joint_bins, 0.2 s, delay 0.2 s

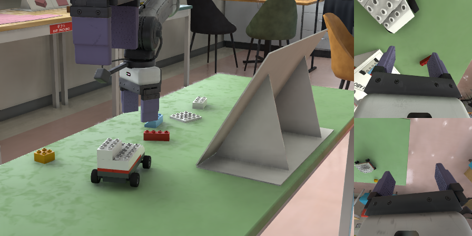R joints 27 61 -17 123 74 -114 41, 401 -382 1044, 0 0 -100, 0 -100 0, 94. L joints 54 43 -103 126 46 -77 -45, 291 153 807, 0 -1 -100, -70 71 0, 76. Torso joints 392. Base. Camera 602 -986 1151, -19 94 -29, 98 20 2

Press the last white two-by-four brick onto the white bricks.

128 128 128 128 128 128 128 255 121 150 137 122 132 142 148 205 128 128 128 128
